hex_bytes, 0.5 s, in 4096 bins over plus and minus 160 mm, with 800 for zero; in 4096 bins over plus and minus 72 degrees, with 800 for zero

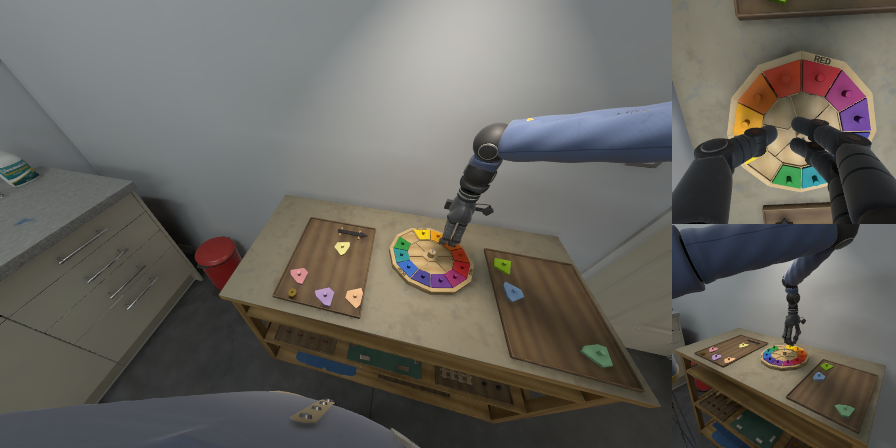R 398 601 543, 0 100 0, -37 0 -93, 16, tips 0 -20 176, 15 19 178, -15 19 178. Base. Camera 709, 0 70 71, 100 0 0

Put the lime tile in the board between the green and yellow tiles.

A8B7AC8017FD7FAA17E3A800800800800800800800800800800800800
